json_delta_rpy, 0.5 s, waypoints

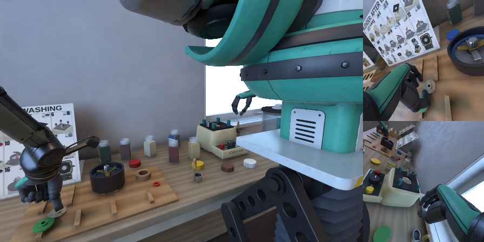R 539 -271 150, 12 24 -96, 42 87 26, 10, tips 15 35 124, 21 59 125, 4 60 125, -12 60 122, -27 62 109. L 282 536 30, 0 0 -100, -87 -49 0, 13, tips 17 -27 106, 17 -67 107, 6 -43 74, -10 -40 66, -21 -39 59. Base. Camera -214 372 343, 90 -37 -24, -38 -92 -3

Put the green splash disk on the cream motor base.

{"right": {"position": {"x": 0.0, "y": 0.0, "z": 0.1}, "thumb": {"thumb_x": -0.1, "thumb_y": 0.0, "thumb_z": 0.0}, "index": {"index_x": 0.0, "index_y": 0.1, "index_z": -0.2}, "middle": {"middle_x": 0.0, "middle_y": -0.1, "middle_z": -0.3}, "ring": {"ring_x": 0.0, "ring_y": -0.1, "ring_z": 0.0}, "little": {"little_x": -0.1, "little_y": -0.1, "little_z": 0.0}}, "left": {"position": {"x": -37.4, "y": 14.2, "z": 0.5}, "rotation": {"roll": -0.4, "pitch": -0.3, "yaw": -25.7}, "thumb": {"thumb_x": -0.3, "thumb_y": 0.2, "thumb_z": 0.0}, "index": {"index_x": 0.0, "index_y": 0.7, "index_z": -0.2}, "middle": {"middle_x": 0.0, "middle_y": -0.1, "middle_z": 0.2}, "ring": {"ring_x": 0.0, "ring_y": -0.3, "ring_z": -0.7}, "little": {"little_x": 0.2, "little_y": -0.3, "little_z": -0.1}}}
